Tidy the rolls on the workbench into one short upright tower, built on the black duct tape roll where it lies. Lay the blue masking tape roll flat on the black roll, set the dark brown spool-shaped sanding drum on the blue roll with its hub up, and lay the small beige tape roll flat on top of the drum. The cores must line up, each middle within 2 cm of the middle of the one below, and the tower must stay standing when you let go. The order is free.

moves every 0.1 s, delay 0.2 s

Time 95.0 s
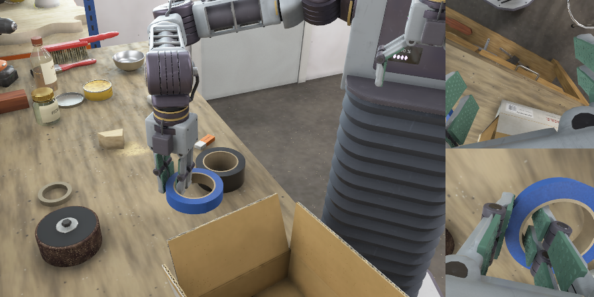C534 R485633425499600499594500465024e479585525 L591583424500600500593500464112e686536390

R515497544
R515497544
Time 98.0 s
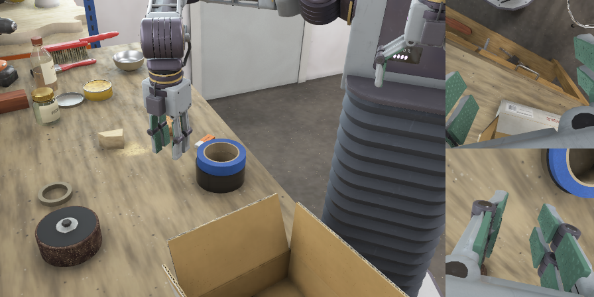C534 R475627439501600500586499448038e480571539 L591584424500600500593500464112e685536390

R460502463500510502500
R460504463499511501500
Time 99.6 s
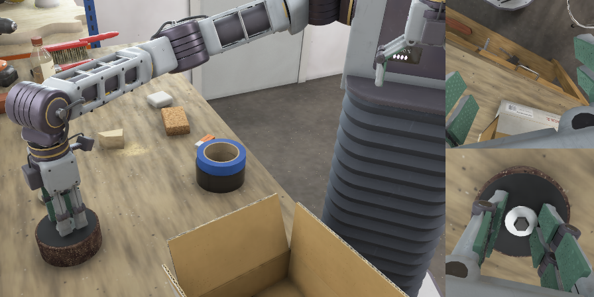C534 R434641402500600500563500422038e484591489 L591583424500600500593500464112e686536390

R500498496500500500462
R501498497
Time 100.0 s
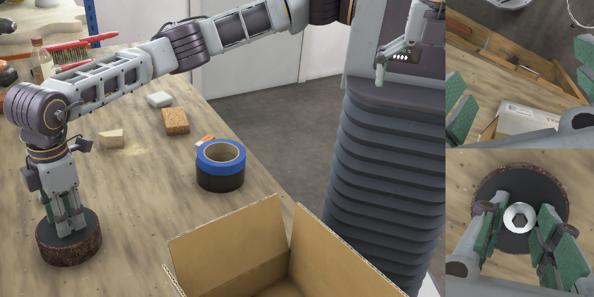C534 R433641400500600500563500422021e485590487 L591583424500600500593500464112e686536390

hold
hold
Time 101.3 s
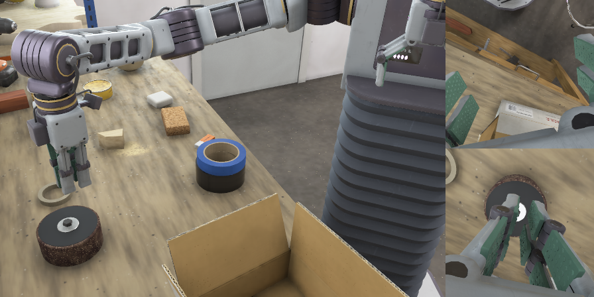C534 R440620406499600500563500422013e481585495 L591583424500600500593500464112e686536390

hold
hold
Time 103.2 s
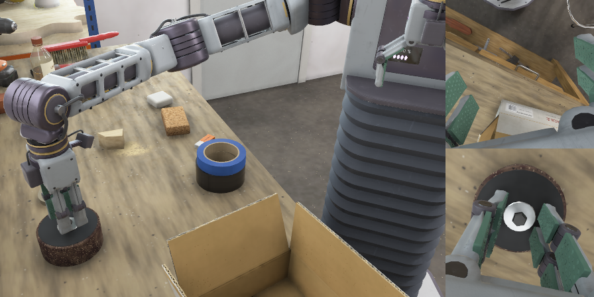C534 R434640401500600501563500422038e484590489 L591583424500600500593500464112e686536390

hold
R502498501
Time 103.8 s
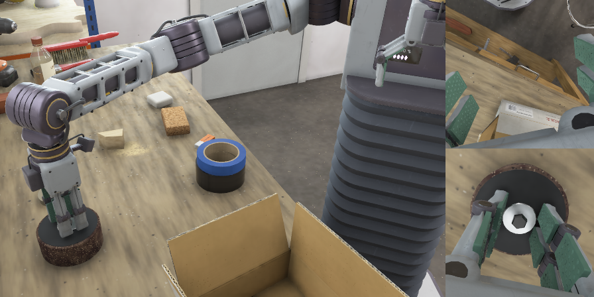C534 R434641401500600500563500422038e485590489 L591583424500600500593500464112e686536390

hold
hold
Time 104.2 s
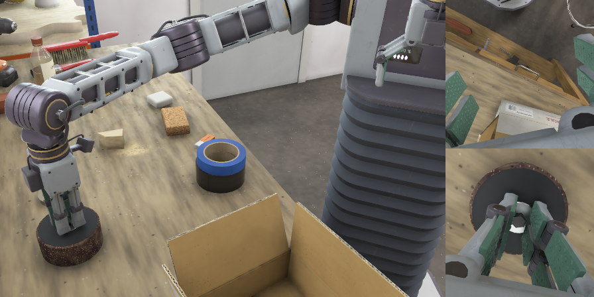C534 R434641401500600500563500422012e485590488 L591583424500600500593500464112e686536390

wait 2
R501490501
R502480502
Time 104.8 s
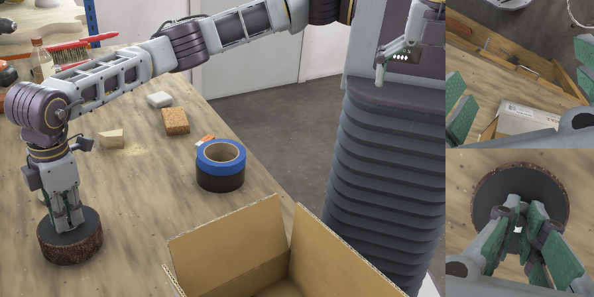C534 R434639401500600501563500422012e485590488 L591584424500600500593500464112e686536390

R516460512
R518464514
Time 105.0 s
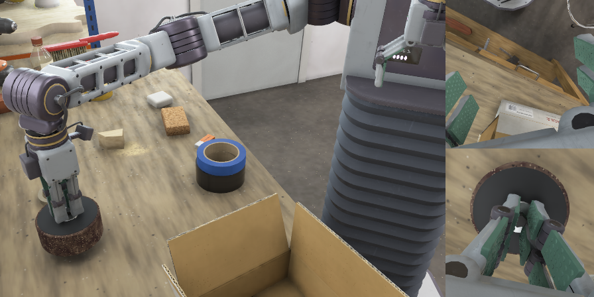C534 R436630402500600500563501422012e483587491 L591583424500600500593500464112e686536390

R515472513e497499509
R512480509
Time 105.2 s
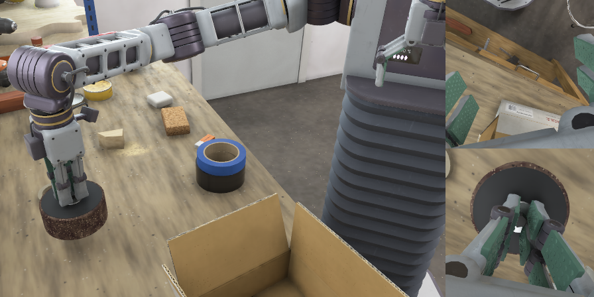C534 R438625404499600500563501422012e482586493 L591583424500600500593500464112e686536390

R507490504
hold
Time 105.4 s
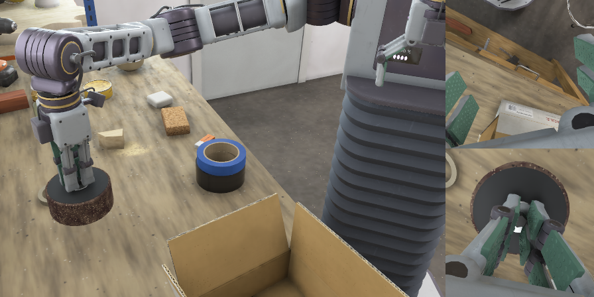C534 R442619407500600500563500423012e481586497 L591584424500600500593500464112e686537390

R502497501
hold
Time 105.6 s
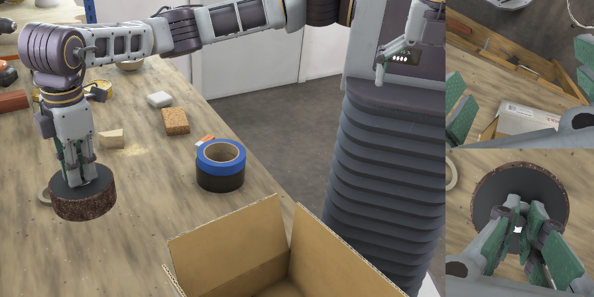C534 R442618407500600500563500422012e481585497 L591583424500600500593500464112e686537390

R503497503
R511496509
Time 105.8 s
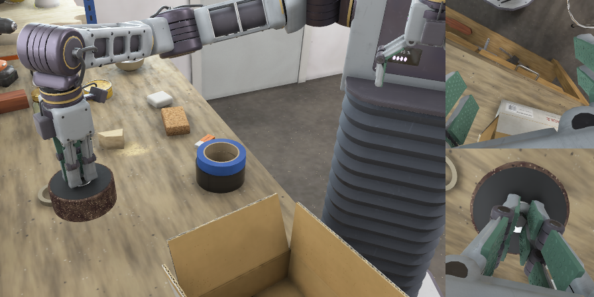C534 R442618407500600501563500422012e481585497 L591583424500600500593500464112e686537390

R521495516
R532493524
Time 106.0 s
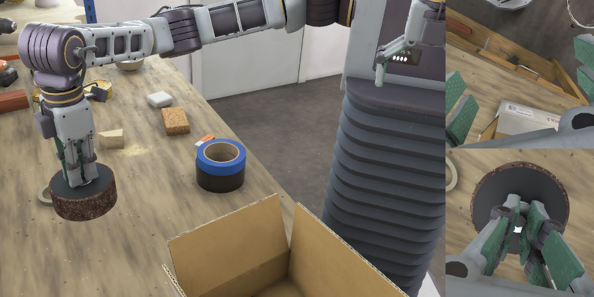C534 R443618408500600501563500422012e481585497 L591583424500600500593500464112e686537390

R539491530
R543491534
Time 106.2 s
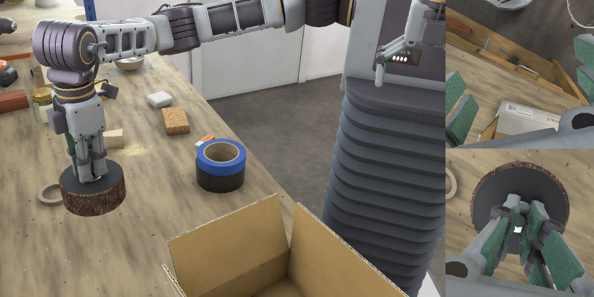C534 R450618413499600500563501422012e479586506 L591583424500600500593500464112e686537390

R545492536
R545493536
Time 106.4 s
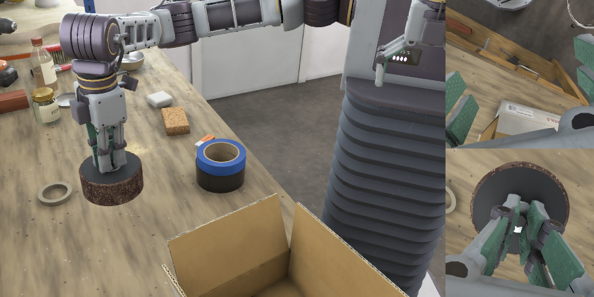C534 R458616419499600500563501422012e478584516 L591583424500600500593500464112e686537390

R545493535500500499500
R547494534
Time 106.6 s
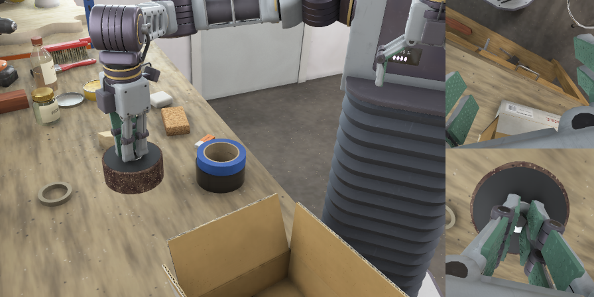C534 R468615427499600500563501422012e478581525 L591583424500600500593500464112e686537390

R547495533
R546496534
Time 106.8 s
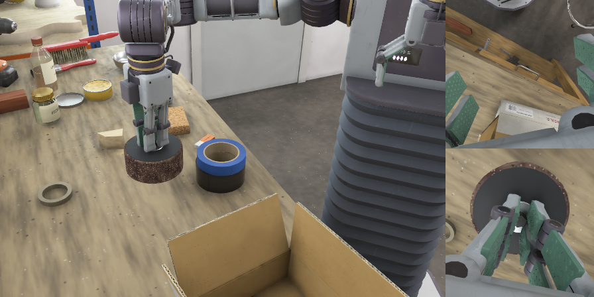C534 R477615434499600500563500422012e479576533 L591583424500600500593500464112e686537390

R544498534
R544498534
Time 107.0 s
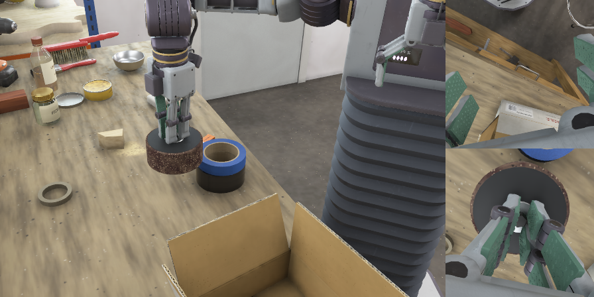C534 R487615440499600500563500422012e480570540 L591583424500600500593500464112e686537390

R543500533
R534507526
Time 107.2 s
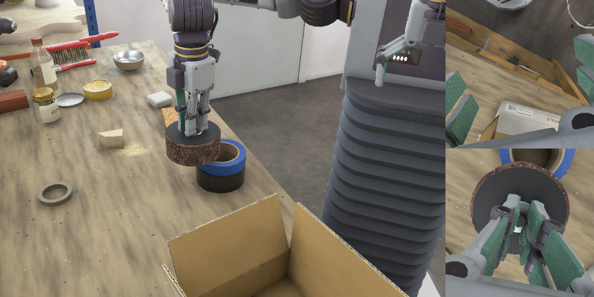C534 R496615447499600500563500422012e483564547 L591583424500600500593500464112e686537390

R522514517
R511515508
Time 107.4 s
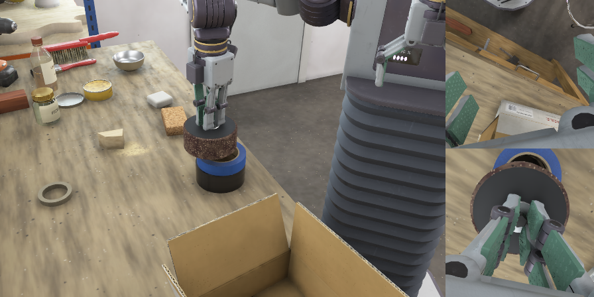C534 R502615452499600500563500423012e484561550 L591583424500600500593500464112e686537390

R505512503500500500520
R502506501
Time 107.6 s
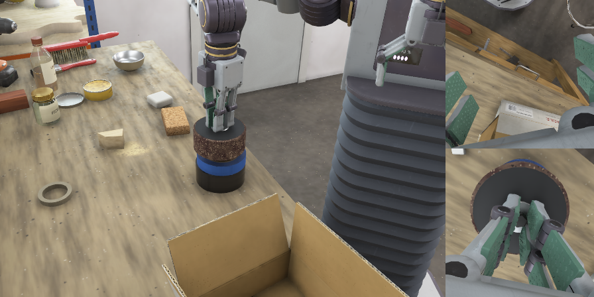C534 R506619455500600500563500423012e486558553 L591583424500600500593500464112e685537390

hold
R502498501
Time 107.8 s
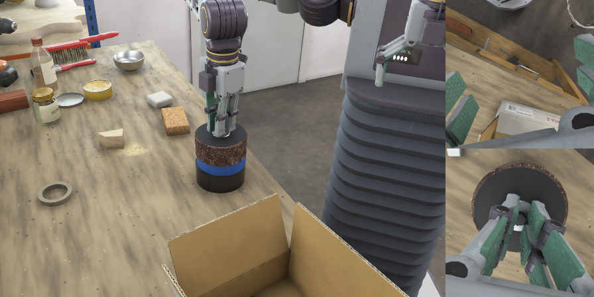C534 R506622455500600500563500422027e486558553 L591584424500600500593500464112e685537390

hold
hold
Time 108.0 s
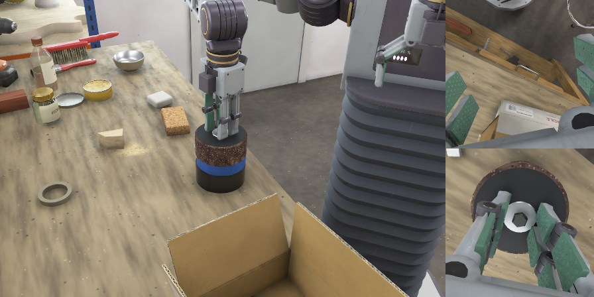C534 R506622455500600500563500422032e486558553 L591583424500600500593500464112e685537390

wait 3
R501499500
hold
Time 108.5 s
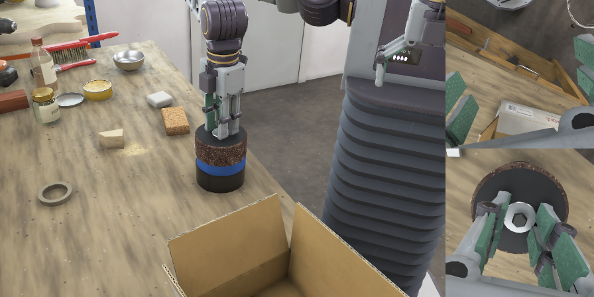C534 R506622455500600500563500422032e486558553 L591583424500600500593500464112e685537390

hold
hold
R499486501
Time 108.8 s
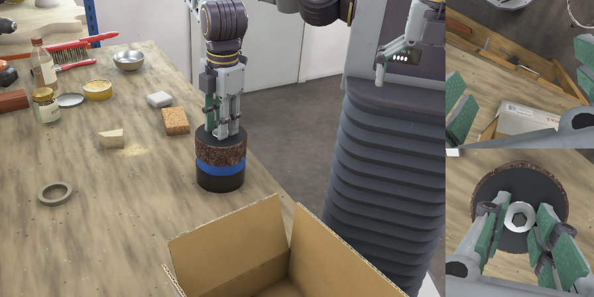C534 R506622455500600500563500422032e486558553 L591583424500600500593500464112e685537390

R493475500500500500540
R476475497500500500540
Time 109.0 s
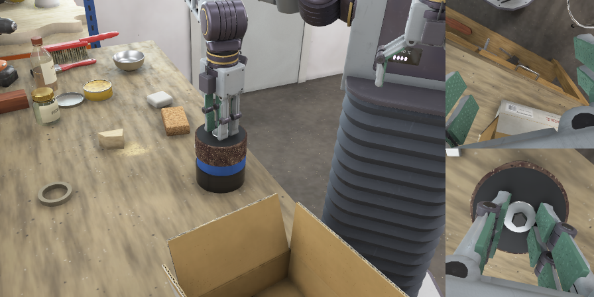C534 R506621455500600500563500422032e486558553 L591583424500600500593500464112e685537390

R459484493500500500540
R448492491500500500540
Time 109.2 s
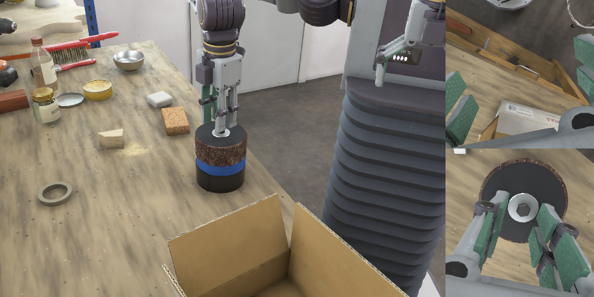C534 R503616454500600500563500423042e486557554 L591583424500600500593500464112e685537390

R446497491500500500524
R446499490
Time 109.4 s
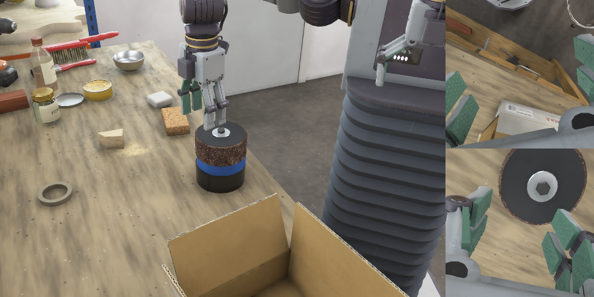C534 R490613452500600500563500422087e486558553 L591583424500600500593500464112e685537390

R448501489
R448504490
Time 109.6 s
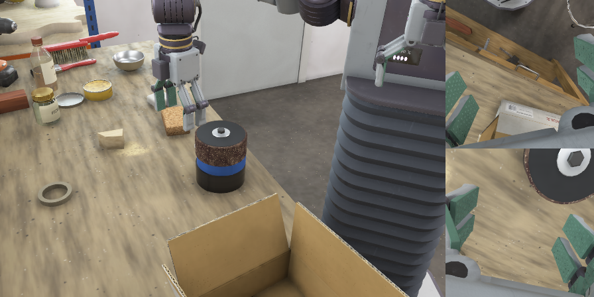C534 R481613451501600500563499422094e485559552 L591583424500600500593500464112e685537390

R448508491
R449513492
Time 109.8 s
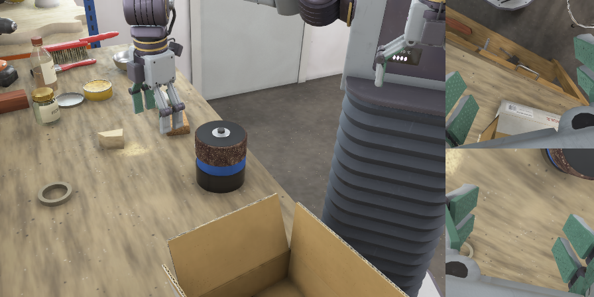C534 R467614448501600500563499422094e483563548 L591583424500600500593500464112e686537390

R451519492
R454524492
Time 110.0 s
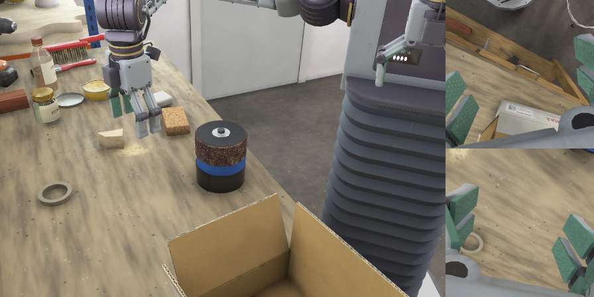C534 R456617446501600500563499422094e481567544 L591583424500600500593500464112e686537390

R455528492
R457530492e496523473
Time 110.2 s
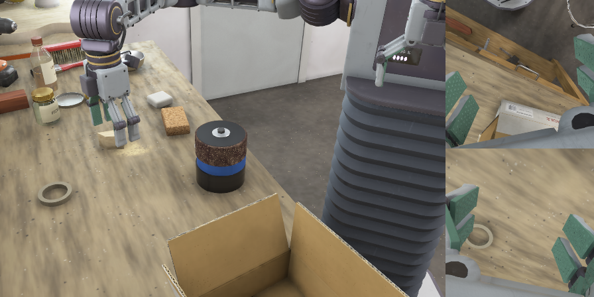C534 R445622445501600500563499422094e480572539 L591583424500600500593500464112e686537390

R457531492
R458530492
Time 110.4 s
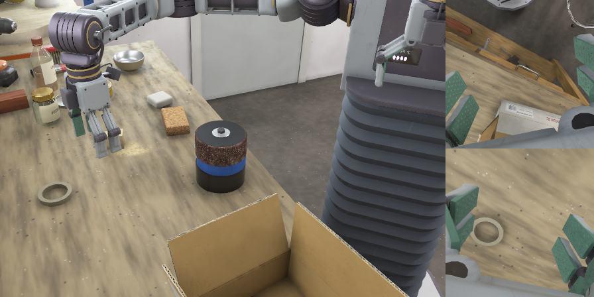C534 R438627443501600500563499422094e479574537 L591583424500600500593500464112e686537390

R462530493
R470524494
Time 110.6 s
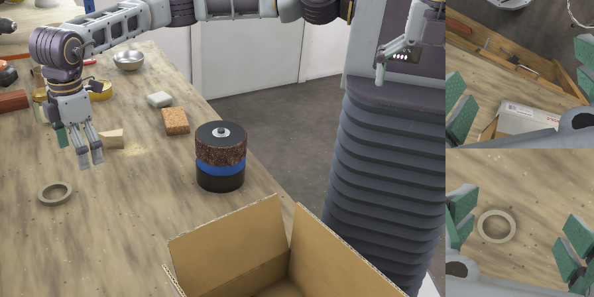C534 R428634442501600500563499422094e479579531 L591583424500600500593500464112e686536390

R479516496
R489507498500500502500
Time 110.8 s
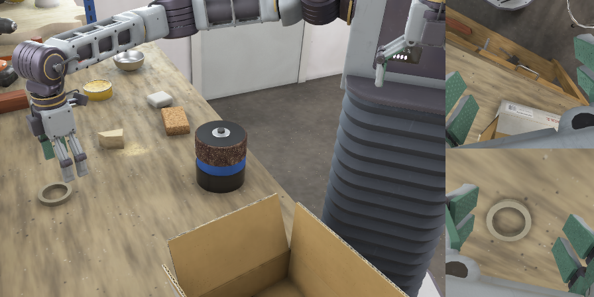C534 R419641440501600500563499422094e479585522 L591584424500600500593500464112e686536390

hold
hold
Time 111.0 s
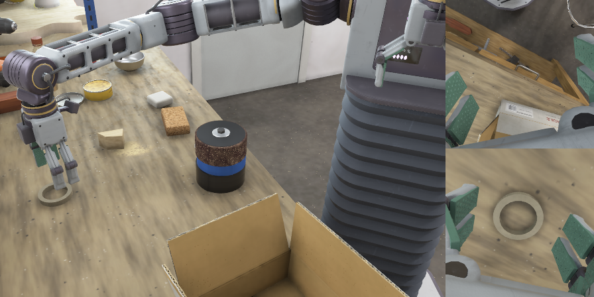C534 R416644440501600500563499422094e479586520 L591583424500600500593500464112e686536390

hold
R500506496
